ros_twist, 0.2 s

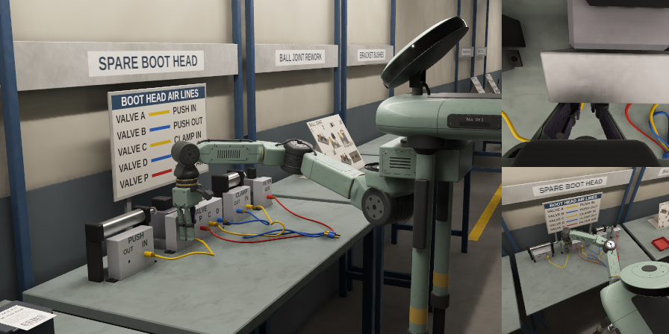R 782 152 53, -1 -1 -100, 1 -100 1, 13. Base. Camera -225 1637 576, 46 -87 -18, -88 -47 -2

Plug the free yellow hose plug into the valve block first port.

twist: {linear: {x: -0.025, y: 0.003, z: 0.003}, angular: {x: 0.00, y: 0.00, z: 0.00}}
gripper: {position: 0.000}
cmd_vel: {linear: {x: 0.000, y: 0.000}, angular: {z: 0.00}}
